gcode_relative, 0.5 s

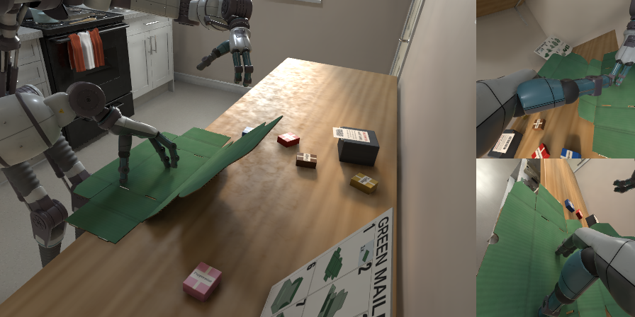R 583 -122 873, 31 -16 -94, 49 87 2, 119, tips 22 -14 152, 30 121 156, 6 130 155. L 712 195 1060, 12 -17 -98, -56 80 -21, 40, tips 134 -38 101, 30 -90 137, 6 -107 144. Base. Camera 1086 -780 1416, -29 80 -52, 92 38 7

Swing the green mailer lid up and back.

T1 G91 G1 X0.0 Y0.0 Z0.0 A0.0 B0.0 C0.0 S118.1
T1 M100 (index) -0.8 1.6 -1.1
T2 G91 G1 X0.0 Y0.0 Z0.0 A0.0 B0.0 C0.0 S23.5
T2 M100 (thumb) -7.3 -8.2 5.6
T2 M100 (index) 0.4 7.4 5.1
T2 M100 (middle) -0.1 -7.5 5.3
